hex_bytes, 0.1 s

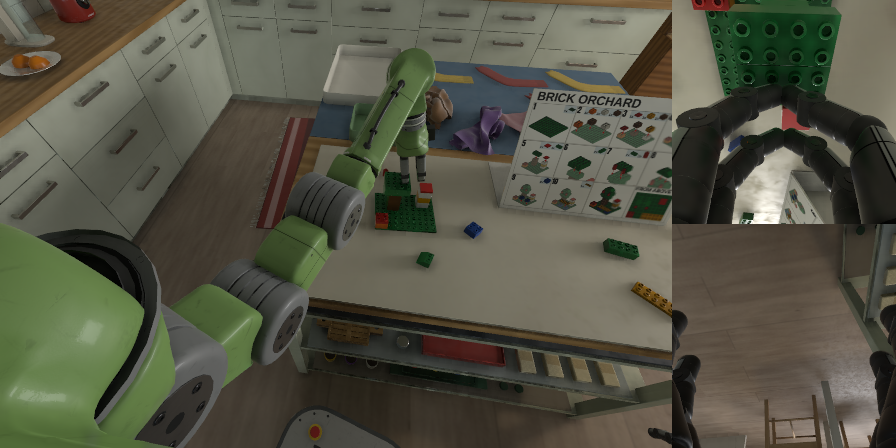R 592 686 -34, 20 98 -5, 28 0 96, 126, tips 18 -74 147, 18 74 147, -18 74 147, -18 -74 147. L 187 518 555, 21 98 -1, 8 -1 100, 0, tips 18 3 146, 18 -7 146, -18 -5 147, -18 6 147. Base. Head 24 52. Camera 1510, 0 79 61, 100 0 0

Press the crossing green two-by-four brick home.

8018058018008008000008008008008008008008008008008008008007F48057D1800800800FFF800800800800800800800800800800800800800800800800800
